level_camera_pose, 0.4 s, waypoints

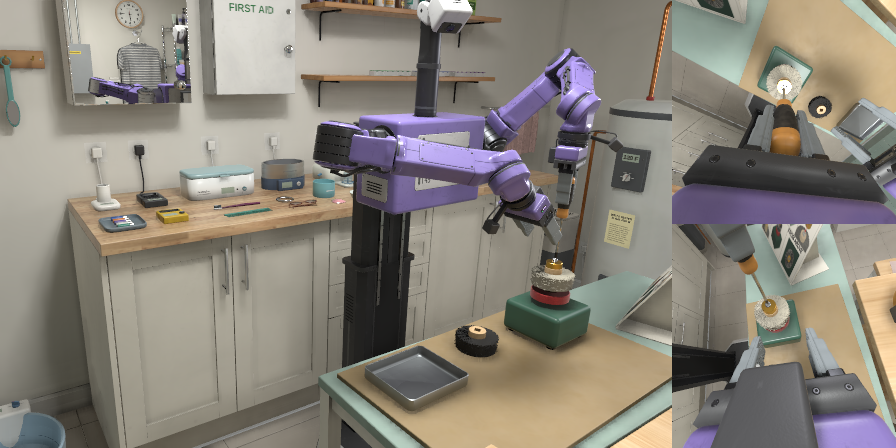R 462 349 1133, 58 71 40, 56 0 -83, 60. L 546 291 1232, 0 100 0, -59 0 -81, 30. Base. Camera 657, 1 29 96, 100 -2 0
R615587533558571540556500417060 L636573558500600500441500419030 B500500500

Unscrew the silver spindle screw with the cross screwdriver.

R615587533558571539556500417060 L636573558500600500403500477021
